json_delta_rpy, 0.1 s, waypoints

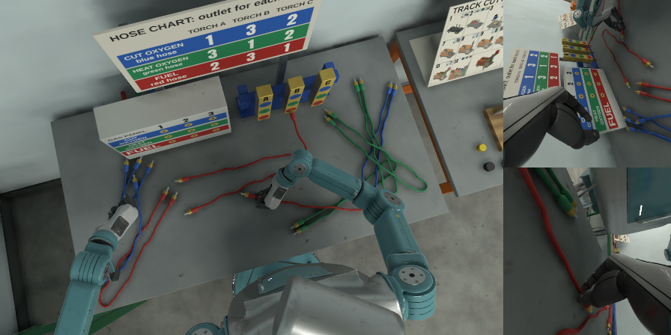R 389 17 14, 24 50 -83, -87 50 5, 0, tips 13 38 125, 16 56 127, 6 44 74. L 444 403 254, 56 30 -77, -47 88 0, 9, tips 15 -30 124, 15 -64 125, 6 -44 74. Base. Camera 264 85 1274, 18 -5 -98, -26 -96 0

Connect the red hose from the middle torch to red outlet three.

{"right": {"position": {"x": 0.3, "y": -0.4, "z": -2.4}, "rotation": {"roll": -0.3, "pitch": -0.2, "yaw": -0.7}, "thumb": {"thumb_x": 4.5, "thumb_y": 25.5, "thumb_z": -11.0}, "index": {"index_x": 5.0, "index_y": -26.0, "index_z": -11.5}, "middle": {"middle_x": 0.0, "middle_y": 0.0, "middle_z": -2.5}}, "left": {"position": {"x": 0.6, "y": 0.1, "z": -0.4}, "thumb": {"thumb_x": 0.1, "thumb_y": -0.3, "thumb_z": -0.1}, "index": {"index_x": -0.2, "index_y": 0.2, "index_z": 0.0}, "middle": {"middle_x": -0.2, "middle_y": 0.1, "middle_z": 0.3}}, "base": {"forward": -0.4, "left": 0.6, "turn_left": 0.0}}
